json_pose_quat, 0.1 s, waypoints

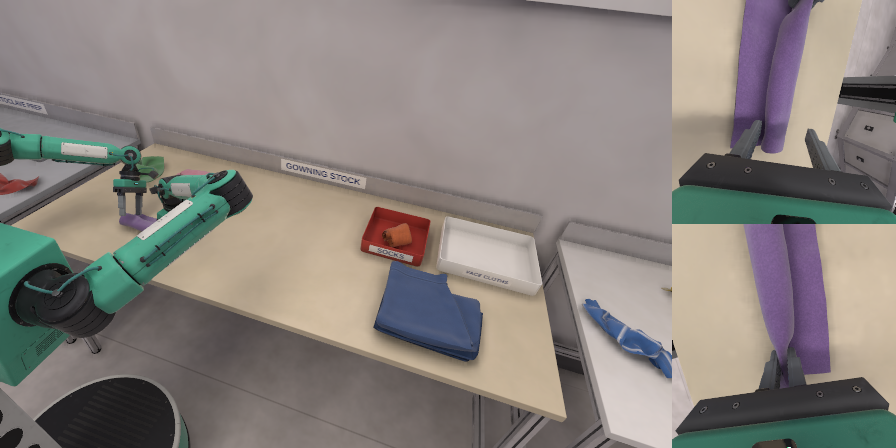R 563 -61 28, -6 20 -98, 100 -3 -7, 11. L 580 127 58, -52 -18 -83, -85 3 53, 65. Base. Camera -236 -860 901, 76 18 -62, 29 -96 7
{"right": {"position": [0.563, -0.061, 0.028], "rotation": [0.096, -0.716, -0.690, -0.048], "gripper": 0.011}, "left": {"position": [0.580, 0.127, 0.058], "rotation": [0.258, 0.685, -0.669, -0.129], "gripper": 0.065}, "base": [0.000, 0.000, 0.000]}

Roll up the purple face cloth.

{"right": {"position": [0.564, -0.061, 0.028], "rotation": [0.126, -0.717, -0.685, -0.024], "gripper": 0.007}, "left": {"position": [0.581, 0.126, 0.061], "rotation": [0.240, 0.688, -0.676, -0.110]}, "base": [0.000, 0.000, 0.001]}
